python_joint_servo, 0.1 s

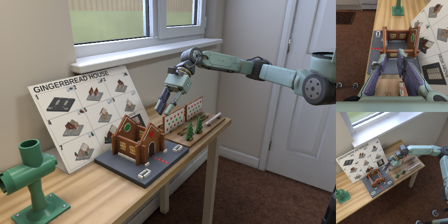R joints 40 86 -78 108 -69 59 -29, 678 294 151, -4 74 -67, 100 6 1, 27. Torso joints 615. Base. Camera 154 910 475, 59 -72 -38, -77 -64 0
arm.servo_j([0.690, 1.502, -1.361, 1.892, -1.204, 1.032, -0.499])
arm.gripper.move(0.027)
torso.move(0.615)
base.move(0.000, 0.000, 0.000)

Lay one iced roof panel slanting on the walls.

arm.servo_j([0.774, 1.466, -1.343, 1.849, -1.147, 1.120, -0.628])
